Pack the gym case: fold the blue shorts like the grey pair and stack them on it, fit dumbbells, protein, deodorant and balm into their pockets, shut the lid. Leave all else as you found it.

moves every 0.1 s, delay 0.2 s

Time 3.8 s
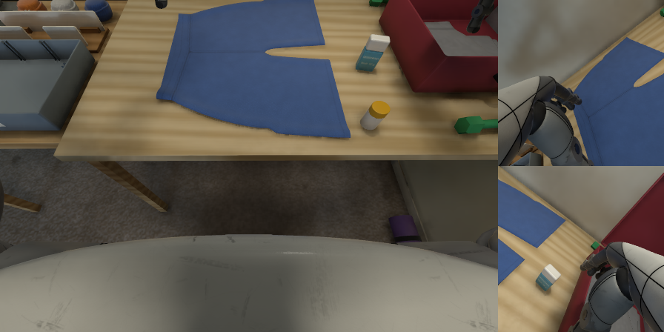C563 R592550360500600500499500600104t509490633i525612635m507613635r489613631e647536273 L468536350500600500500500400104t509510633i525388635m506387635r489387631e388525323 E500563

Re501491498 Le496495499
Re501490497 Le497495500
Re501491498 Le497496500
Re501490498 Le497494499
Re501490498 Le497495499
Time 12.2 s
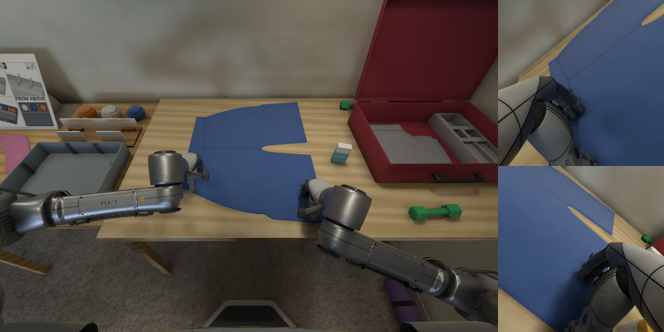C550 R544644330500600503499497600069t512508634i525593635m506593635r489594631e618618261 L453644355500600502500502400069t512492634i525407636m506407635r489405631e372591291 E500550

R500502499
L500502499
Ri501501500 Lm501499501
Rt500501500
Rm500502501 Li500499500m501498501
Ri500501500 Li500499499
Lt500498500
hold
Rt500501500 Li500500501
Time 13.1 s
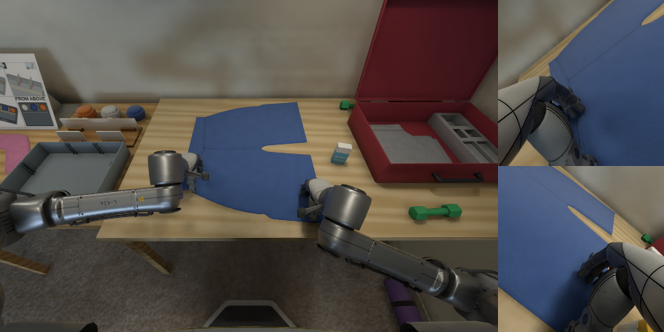C550 R544644330500600503499497600069t512508634i525594635m506593635r489594631e618618261 L452644355500600502500502400069t512492634i525406635m507407635r489405631e372591291 E500550

Li500500501
Lt500498501
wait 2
Rt501504500i500496500m500497500r500497500 Lt501496500i500502500m500503500r500504500
Rt501505500i500495500m500495500r500495500 Lt500497500i500504500m500505500r500505500
Ri500495500r500495500 L500502499r500505500
Rt501505500i500495500m500495500r500495500 Li500504500m500505500r500505500
Rt501506500i500495500m500495500r500495500 L500502499i500504500m500505500r500505500
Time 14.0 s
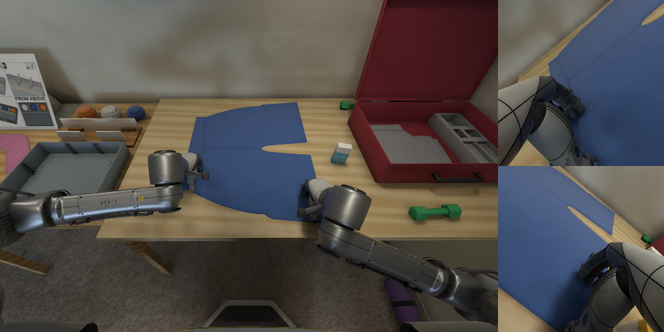C550 R544644330500600503499497600067t512509634i525591635m506592635r489591631e618618261 L453644355500600502500502400067t512491634i525407636m507408635r489408631e372590291 E500550

Ri500495500m500495500r500495500 Li500504500m500505500r500505500
Rt501505500i500495500m500495500r500495500 Li500505500m500505500r500505500
Rt501505500i500495500m500495500r500495500 Lt501497500i500505500m500505500r500505500
Ri500495500m500495500r500495500 Li500505500m500505500r500505500
Rt501505500i500495500m500495500r500495500 Lt501496500i500505500m500505500r500505500
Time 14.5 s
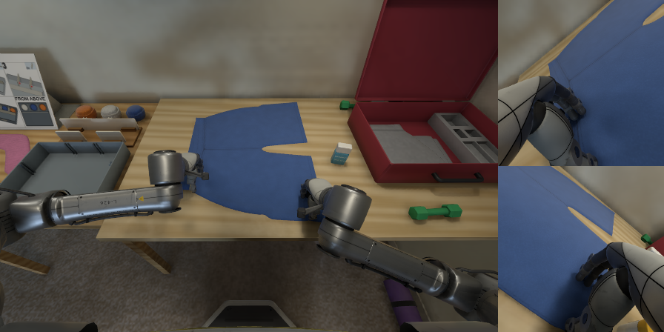C550 R544644330500600503499497600057t512513634i525586635m507586635r489584631e618618261 L453644355500600502500502400062t512491634i525413636m507412635r489416631e372590291 E500550

Rt501505500i500495500m500495500r500495500 Lt501496500i500506500m500505500r500505500
Ri500495500m500495500r500495500 L500502499500499500500t501495500i500506500m500505500r500505500
Rt501505501i499494500m500495500r500495500 Li500506500m500505500r500505500
Ri499494500m500495500r500495500 Lt501494500i500507500m500505500r500505500
Rt501505500i500494500m500495500r500495500 L499503498t501494500i500507500m500505500r500505500
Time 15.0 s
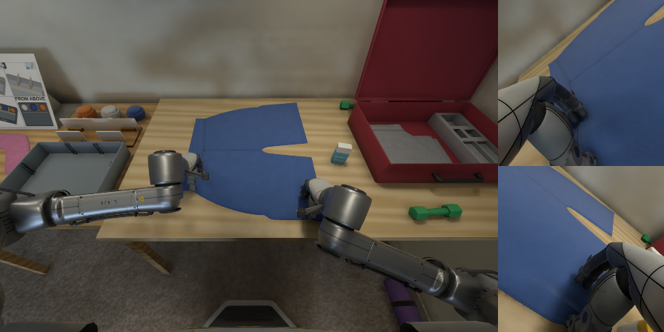C550 R544644330500600503499497600047t513517634i525581636m507581635r489576631e618618261 L453644355500600502501502400053t512488634i525419636m507418635r489424631e372591291 E500550

Rt501506500i500494500m500495500r500495500 Lt501494500i500508499m500505500r500505500
Rt501506500i500493500m500495500r500495500 Lt501494500i500508499m500505500r500505500
R500502499t501506500i500493499m500495500r500495500 Lt501493500i500508499m500505500r500505500
Rt501506500i500492499m500495500r500495500 L500502499m500505500r500505500
Rt501506500i500492499m500495500r500495500 Lt501493500i499506500m500505500r500505500
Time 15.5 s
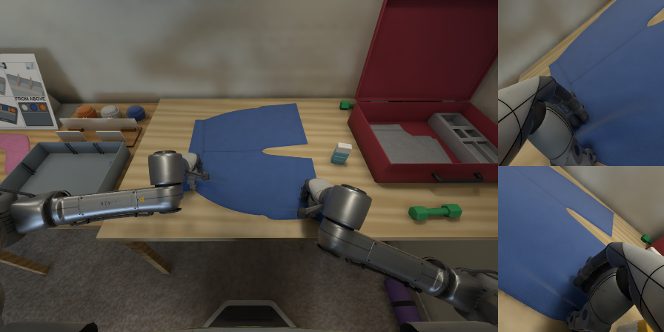C550 R544644330500600503499497600037t514522634i525575636m507574635r489568631e618618261 L453644355500600502501502400041t513484634i525427636m507425635r489431631e372591291 E500550

Rt501506500m500495500r500495500 Lt501493500i499506500m500505500r500505500
Rt501506500i499494500m500495500r500495500 Lt501493500i500506500m500505500r500505500
Rt501507500i499494500m500495500r500495500 L499503499t501493500i500507499m500505500r500505500
Rt501507500i499494500m500495500r500495500 Lt501493500i500507499m500505500r500505500
Rt501507500i500493500m500494500r500494500 Lt501492499i500507499m499505500r500505500
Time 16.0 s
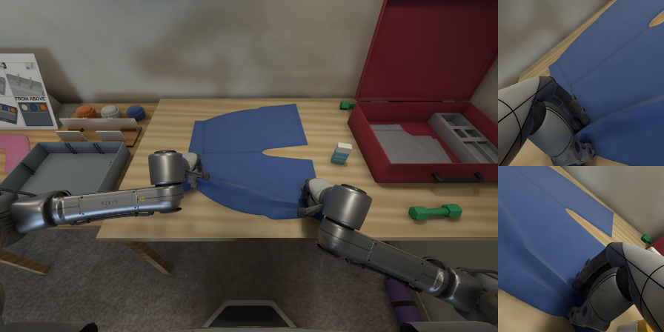C550 R544644330500600503499497600023t515527635i525567636m507566635r489561632e618618261 L453644355500600502501502400026t514476635i525434636m507433635r489439631e372591291 E500550

Rt501508500i500493500m500494500r500494500 Lt501492500i500506500m499505501r500505500
Rt501504499i500492499m500494499r500495500 Lt501492500i500506500m500505500r500505500
Ri500492499m500494500 Lt501494500i499506500m500505500
Ri500492499m500494500 Lt501493500i500507499m500505500
Rm500494499 Lt501492499m500505500
